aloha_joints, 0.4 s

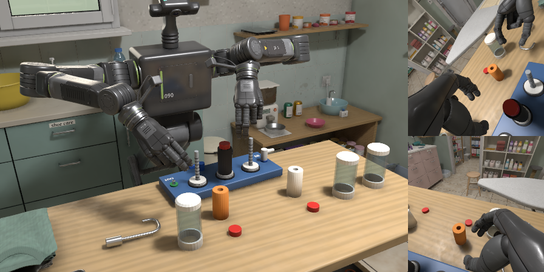R joints 116 54 -110 95 -79 37 -130, 589 -185 153, 0 57 -82, 100 1 1, 45, tips 15 18 124, 23 77 125, 6 77 125, -10 40 66, -21 39 59. L joints 111 25 -89 92 80 -69 43, 550 12 183, 0 0 -100, -89 46 0, 47, tips 15 -16 124, 23 -78 125, 6 -78 125, -10 -40 66, -22 -39 60. Torso joints 239. Camera 1401 -473 576, -85 37 -39, 41 91 -3
[1.929, 0.439, -1.551, 1.600, 1.391, -1.206, 0.750, 0.49, 0.015, -0.016, 0.124, 0.023, -0.078, 0.125, 0.006, -0.078, 0.125, -0.010, -0.040, 0.066, -0.022, -0.039, 0.060, 2.025, 0.943, -1.922, 1.651, -1.387, 0.645, -2.267, 0.46, 0.015, 0.018, 0.124, 0.023, 0.077, 0.125, 0.006, 0.077, 0.125, -0.010, 0.040, 0.066, -0.021, 0.039, 0.059, 0.239]

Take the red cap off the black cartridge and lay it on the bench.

[1.897, 0.397, -1.559, 1.700, 1.328, -1.196, 0.867, 0.48, 0.015, -0.016, 0.125, 0.023, -0.077, 0.125, 0.006, -0.078, 0.125, -0.010, -0.040, 0.066, -0.021, -0.039, 0.059, 1.853, 1.102, -1.816, 1.751, -1.180, 0.465, -2.402, 0.40, 0.015, 0.021, 0.125, 0.024, 0.075, 0.125, 0.006, 0.076, 0.125, -0.010, 0.040, 0.066, -0.021, 0.039, 0.059, 0.239]
